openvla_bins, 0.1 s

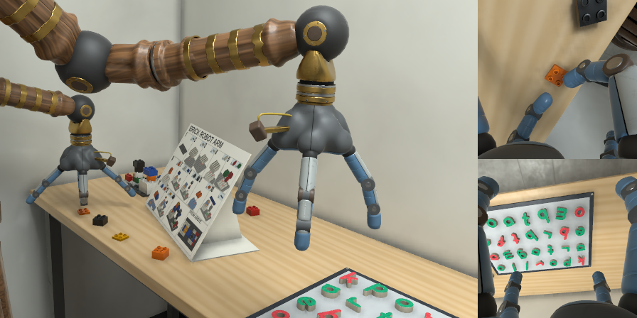R 109 87 773, -5 97 25, 17 -24 96, 195, tips 0 -110 179, 109 0 179, 0 109 179, -109 0 179. L -469 130 1421, -5 97 25, 35 25 -90, 29, tips 0 25 162, 146 0 157, 0 -24 163, -146 0 157. Base. Camera 540, 5 -97 -25

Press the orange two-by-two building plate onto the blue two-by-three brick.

128 128 128 128 128 128 255 128 128 128 128 128 128 128 128 128 128 128 128 127 134 130 128 128 128 38 128 128 128 128 128 128 128 128 128 128 128 128 128 128 128
